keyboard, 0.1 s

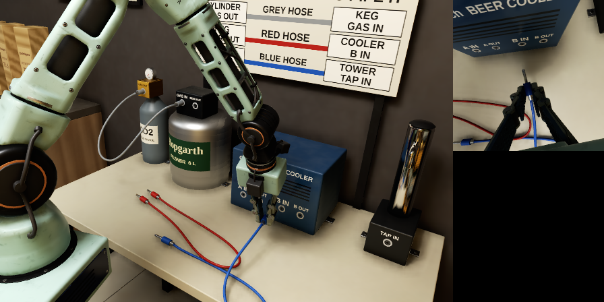R 110 500 737, 14 94 31, 90 0 -43, 15. Base. Camera 1358, 1 41 91, 100 -3 0

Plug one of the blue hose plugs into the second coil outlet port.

> d15 f8 w6 e3 x14
